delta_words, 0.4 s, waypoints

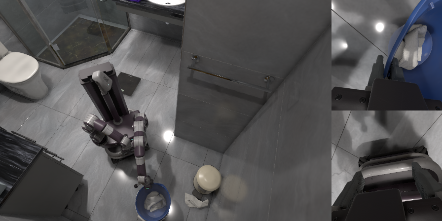R -304 1563 514, 0 100 0, -92 0 -39, 94. L -132 1720 274, 21 98 -5, 17 -9 -98, 15. Camera 1950, 0 87 50, 100 0 0

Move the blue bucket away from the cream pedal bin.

R right 0 tipaway 0 L left 1 near 2 tipnear 1 close 6
